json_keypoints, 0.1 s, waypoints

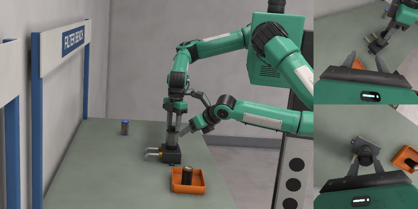R 421 195 969, 0 0 -100, -79 61 0, 43. L 337 353 1006, 65 -38 -65, -50 -87 1, 62. Camera 152 1788 1468, 21 -95 -24, -97 -23 7
{"right": {"points": [421.2, 195.2, 1089.0, 445.9, 176.0, 968.9, 396.3, 214.4, 969.0]}, "left": {"points": [258.6, 398.5, 1085.0, 316.7, 317.4, 1006.8, 357.3, 388.3, 1006.0]}}

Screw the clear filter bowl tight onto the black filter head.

{"right": {"points": [421.7, 194.8, 1089.3, 452.8, 194.0, 969.2, 390.1, 195.7, 969.3]}, "left": {"points": [258.5, 398.5, 1085.4, 316.3, 317.3, 1007.1, 357.2, 388.0, 1006.6]}}
